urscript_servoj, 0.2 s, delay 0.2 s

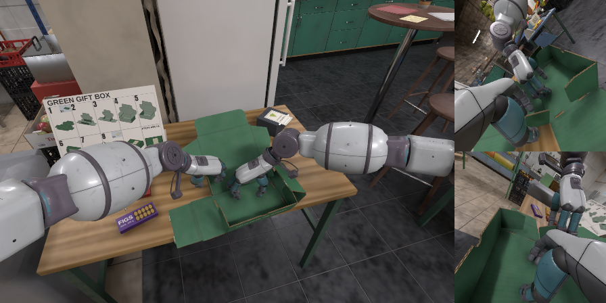R joints 82 32 -85 81 91 -46 -37, 732 -5 802, 0 0 -100, 23 97 0, 56, tips 22 18 152, 30 93 154, 6 95 154. L joints 102 42 -111 86 116 -25 -64, 782 127 863, 30 -3 -95, -13 99 -7, 38, tips 21 -29 153, 29 -87 155, 6 -88 154. Torso joints 508. Base. Camera 243 205 1505, 71 -20 -68, -28 -96 -1
servoj([1.4379, 0.5512, -1.4833, 1.4051, 1.5942, -0.7962, -0.6526]) # right
rq_move(135) # right
set_thumb([0.022, 0.018, 0.152]) # right
set_index([0.030, 0.093, 0.154]) # right
set_middle([0.006, 0.095, 0.154]) # right
servoj([1.7865, 0.7410, -1.9327, 1.5058, 2.0191, -0.4316, -1.1245]) # left
rq_move(174) # left
set_thumb([0.021, -0.029, 0.153]) # left
set_index([0.029, -0.087, 0.155]) # left
set_middle([0.006, -0.088, 0.154]) # left
set_torso([0.508])
set_base([0.000, 0.000, 0.0000])

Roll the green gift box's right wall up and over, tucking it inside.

servoj([1.4090, 0.5480, -1.4764, 1.3809, 1.6102, -0.7709, -0.7022]) # right
rq_move(169) # right
set_thumb([0.022, 0.028, 0.152]) # right
set_index([0.030, 0.091, 0.154]) # right
set_middle([0.006, 0.093, 0.154]) # right
rq_move(203) # left
set_thumb([0.022, -0.036, 0.153]) # left
set_index([0.030, -0.079, 0.155]) # left
set_middle([0.006, -0.080, 0.155]) # left
set_torso([0.507])
